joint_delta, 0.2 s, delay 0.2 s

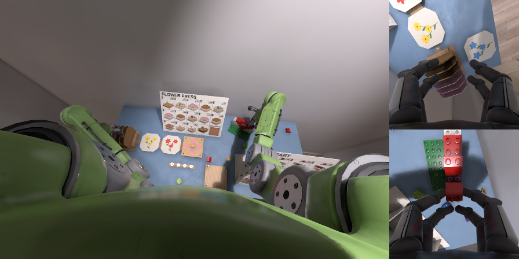R joints 18 19 8 71 138 122 146, 527 -344 893, -1 0 -100, 90 -44 -1, 27, tips 18 -21 146, 18 22 146, -18 9 142, -18 -8 143. L joints 53 -28 64 75 58 -146 -21, 291 473 991, -1 0 -100, -89 45 0, 58, tips 19 37 146, 18 -37 147, -18 -37 147, -18 37 146. Torso joints 842. Base. Camera 93 6 1666, 41 4 -91, 11 -99 0

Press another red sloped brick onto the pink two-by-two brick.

R489498497502497488516485t500511496i500483494m500496498r500504498 L500501500499500500500499i500500500m500500500r500500500 B500500500
